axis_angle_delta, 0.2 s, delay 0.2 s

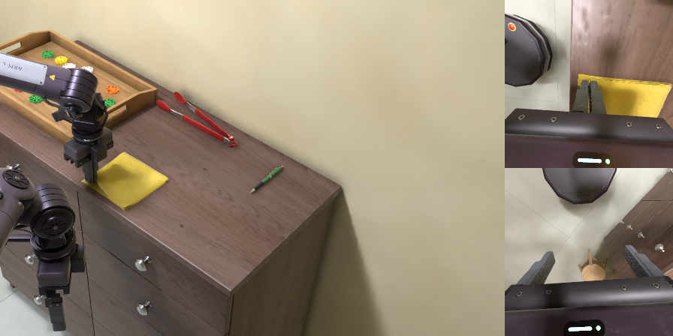R 304 44 156, 0 0 -100, 0 100 0, 110. L 316 507 16, -1 -1 -100, 70 72 -2, 2. Camera 460 -672 1079, 16 74 -65, 99 -13 9

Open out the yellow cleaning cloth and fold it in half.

right position: 0.0 0.0 0.0; rotation: 0.68 -0.73 0.03 0.1
left position: 0.5 0.5 2.0; rotation: -0.64 0.77 0.04 0.2; gripper: 0.0
